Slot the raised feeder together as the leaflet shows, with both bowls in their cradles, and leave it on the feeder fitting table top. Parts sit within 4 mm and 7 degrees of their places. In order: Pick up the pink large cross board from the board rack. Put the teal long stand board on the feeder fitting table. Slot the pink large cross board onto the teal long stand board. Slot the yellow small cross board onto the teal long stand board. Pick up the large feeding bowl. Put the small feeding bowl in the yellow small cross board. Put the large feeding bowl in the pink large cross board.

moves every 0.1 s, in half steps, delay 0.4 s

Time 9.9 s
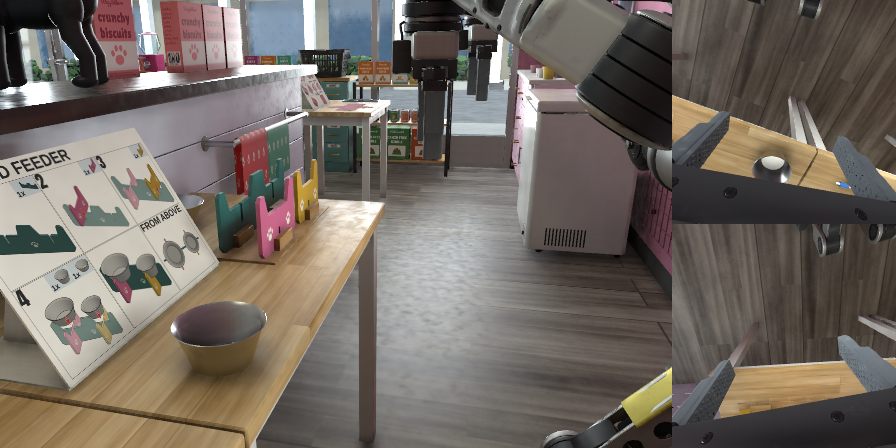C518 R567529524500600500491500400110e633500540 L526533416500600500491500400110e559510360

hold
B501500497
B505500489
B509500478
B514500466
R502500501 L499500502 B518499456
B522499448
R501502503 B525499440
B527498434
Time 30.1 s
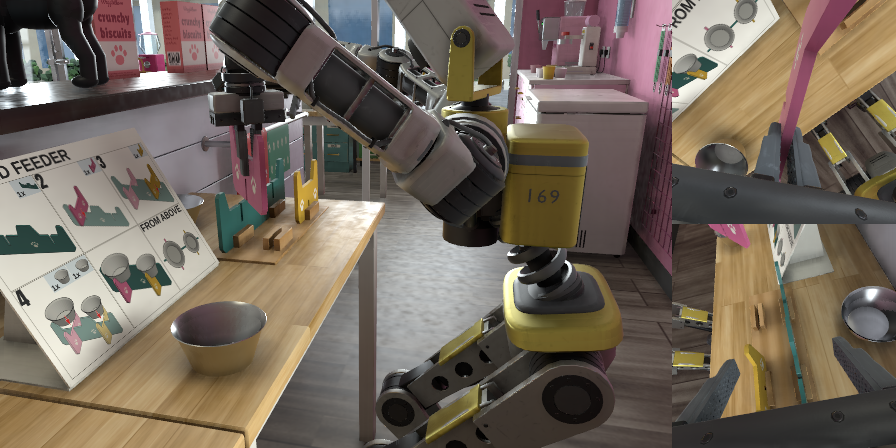C518 R459544580483571431403500525099e534518589 L463553471500600501591500542008e480499401

R490552465 L488490446500468500500
R489554466500500500489e499508502 L488494446500468500500
R489548471 L487496452500470500500
R492538474500500500488 L488496459500474500500
R493530481 L492496470500480500500
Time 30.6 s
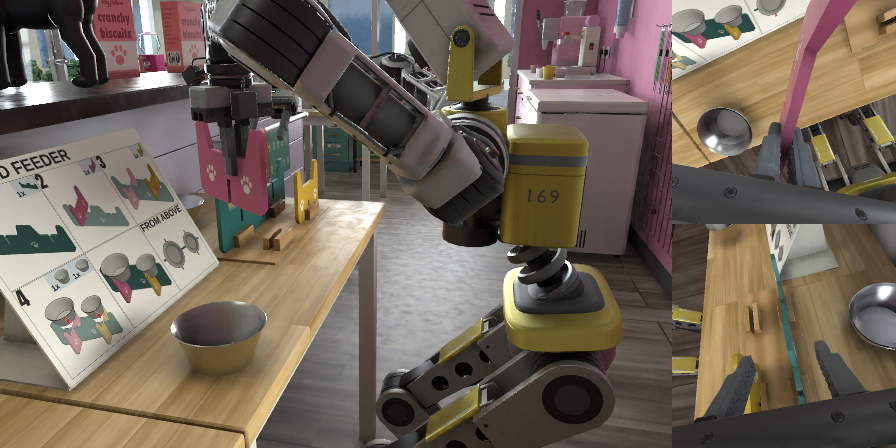C518 R456556572483571431403500525063e536522592 L460549456500600500575500566008e486500388

R497520488 L494498480500486500500
R499510493
L499498497
hold
hold
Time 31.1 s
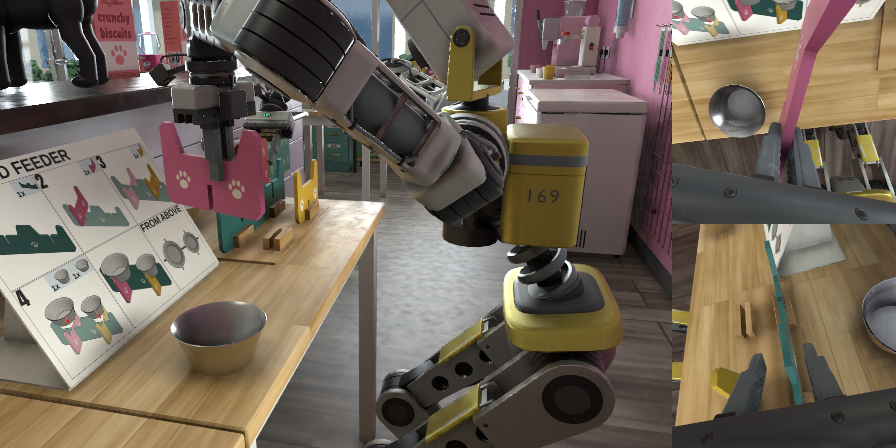C518 R454568564483571432403500525040e535524592 L457548443500600501555499583008e490503379

R498506495
R496516489
R495524482
R495528478
R494528475
R493526477
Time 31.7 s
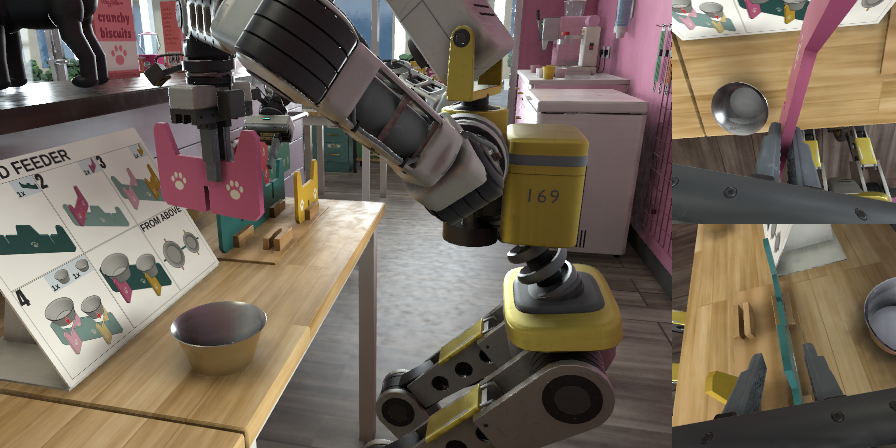C518 R453570563482571432403500525040e535525592 L457548442500600501553499585008e490503378

R492524479
R494522480
R496514485
R498510490
hold
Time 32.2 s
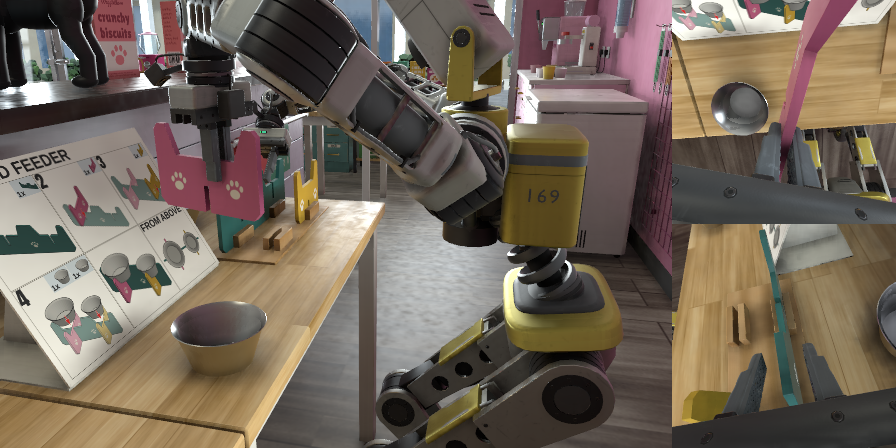C518 R452577557483571432403500525040e533527592 L457548442500600501553499585008e490503378

hold
R500500500500502500460
hold
R500500500500500500500
hold
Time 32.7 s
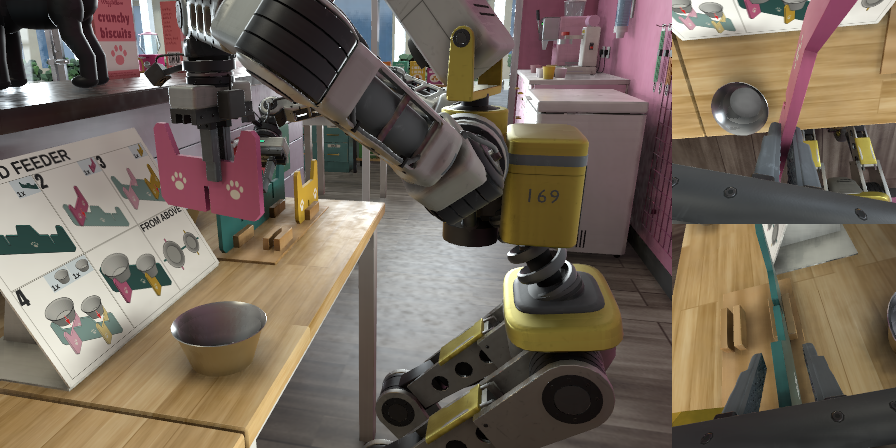C518 R451581553483571432403500525040e531528591 L457548442500600501553499585008e490503378

hold
hold
R500494500
R500486500
R500474500
R500468500e503482497
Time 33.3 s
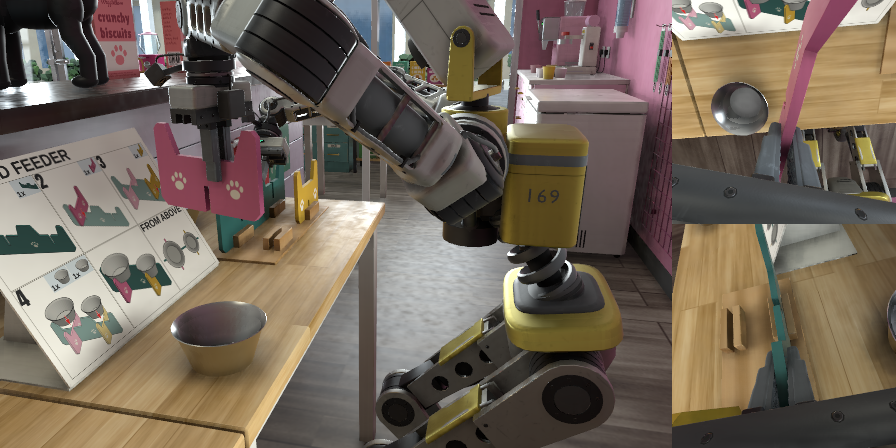C518 R451581553482571432403500525009e531528592 L457548442500600501553499585008e490503378

R500464500
R500464500
R500470500
R500478500
R500486500
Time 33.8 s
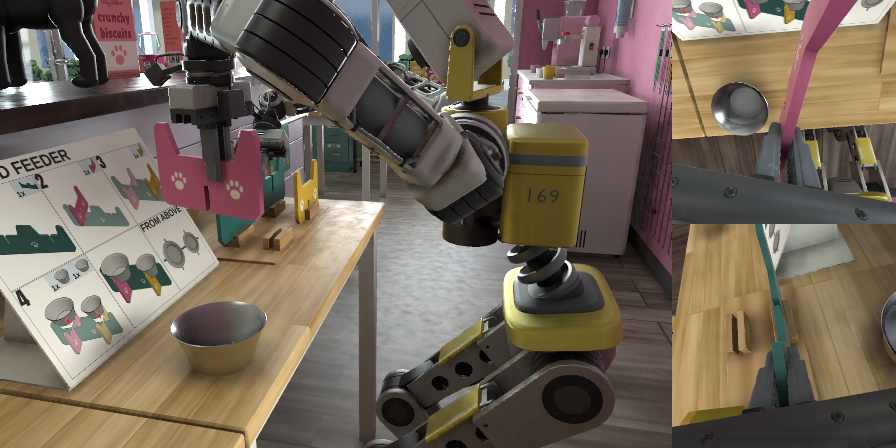C518 R451575553482571432403500525009e532526591 L457548442500600501553499585008e490503378

hold
hold
hold
R504500486
R512500470500498500500
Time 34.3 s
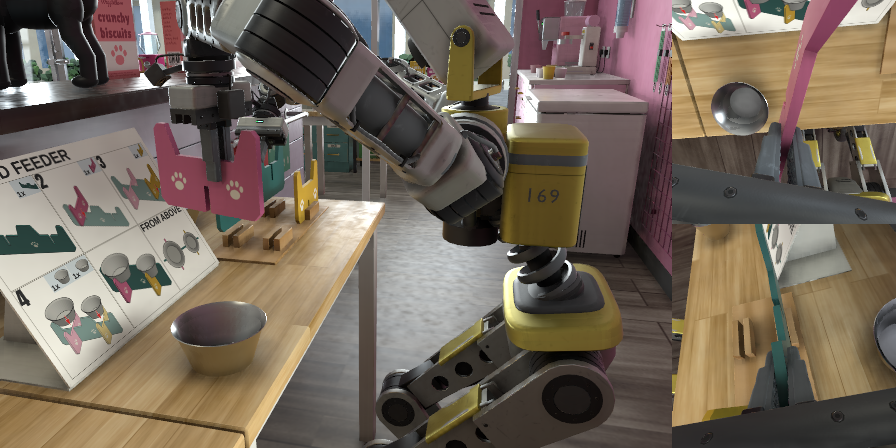C518 R451569553482571432403500526009e532524591 L457548442500600501553499585008e490503378

R517498453500496500500
R519498440499496502500
R514496436e503484495
R509496438500498500500
R503498435
R499500436
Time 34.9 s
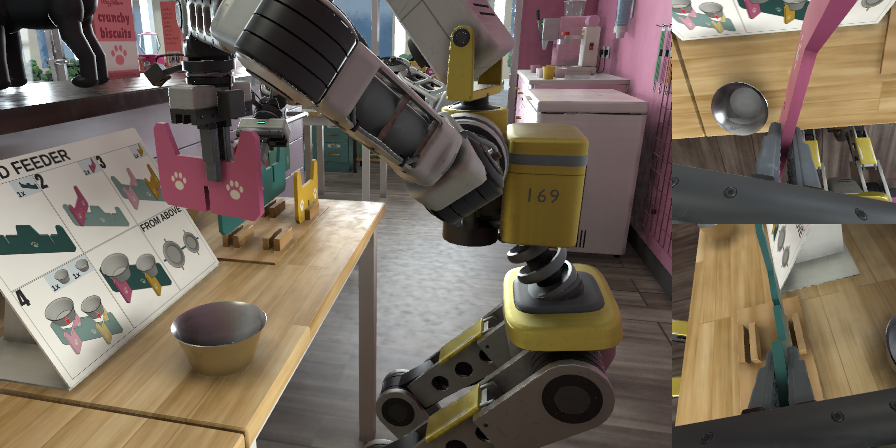C518 R453570547483571432403500524009e534523591 L457548442500600501553499585008e490503378

R497500435500502500500
R496500432
R494500431500502500500e475482477
R495502436500504500500
R497502439500504500500
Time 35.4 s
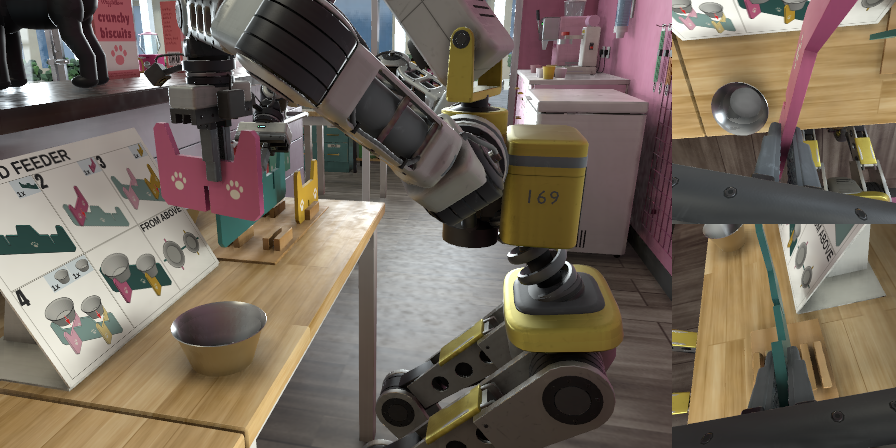C518 R455569529484571431403500523009e532519589 L457548442500600501553499585008e490503378

R500502443497506501500
R509502447497508501500
R525502450500508500500e499468482
R540502452500512500500
R548504454500514500500
